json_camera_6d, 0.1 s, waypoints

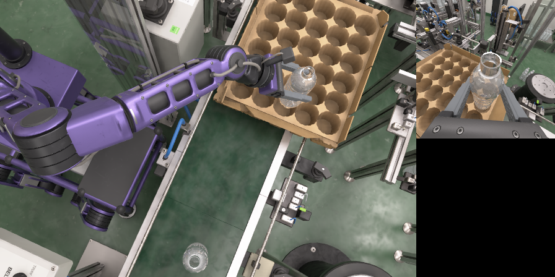R 228 -127 877, 79 9 60, 4 98 -21, 57. Camera 1048, 0 -21 -98
{"arm": {"position": [0.228, -0.127, 0.877], "rotation": [0.609, -0.191, -0.770, 0.043, 0.977, -0.208], "gripper": 0.057}}

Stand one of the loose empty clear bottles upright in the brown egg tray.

{"arm": {"position": [0.227, -0.124, 0.887], "rotation": [0.609, -0.190, -0.770, 0.043, 0.977, -0.208], "gripper": 0.052}}
